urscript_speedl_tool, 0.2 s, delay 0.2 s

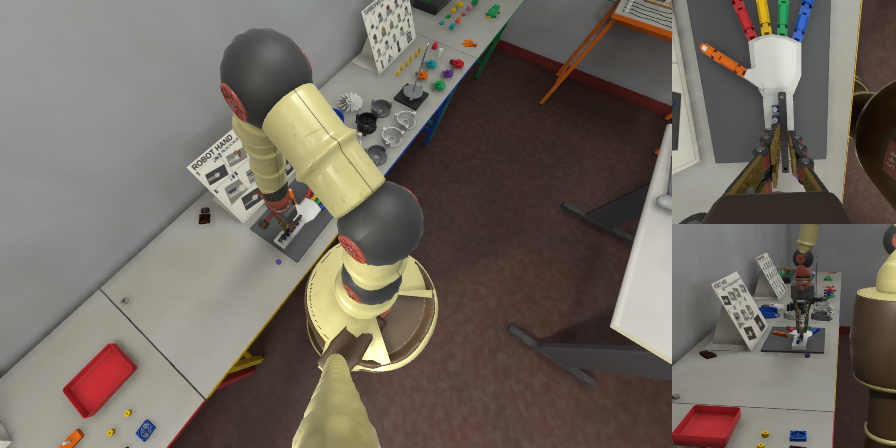R -175 889 384, 0 100 0, 82 0 -58, 11. Camera 973, 0 91 41, 100 0 0

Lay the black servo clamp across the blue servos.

speedl(in_tool([0.000, -0.006, 0.006, 0.00, 0.00, 0.00]), a=5)
rq_move(255)
